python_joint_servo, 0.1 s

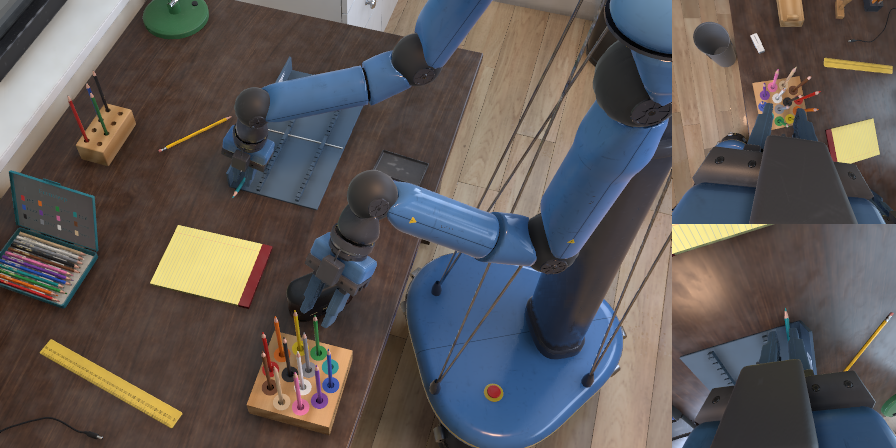R joints -1 20 66 -5 -75 -57, 601 -221 53, 20 -8 -98, 83 -51 21, 16. L joints -9 1 121 -24 -97 46, 507 237 244, 45 34 -83, 68 -73 7, 32. Torso joints 739. Base. Camera 564 850 1357, -8 -57 -82, -98 18 -2
right.servo_j([-0.025, 0.356, 1.159, -0.085, -1.317, -0.987])
right.gripper.move(0.016)
left.servo_j([-0.165, 0.016, 2.120, -0.420, -1.688, 0.795])
left.gripper.move(0.032)
torso.move(0.739)
base.move(0.000, 0.000, 0.000)

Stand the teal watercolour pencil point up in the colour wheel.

right.servo_j([0.081, 0.303, 1.307, 0.029, -1.494, -1.169])
left.servo_j([-0.166, 0.017, 2.119, -0.420, -1.688, 0.796])
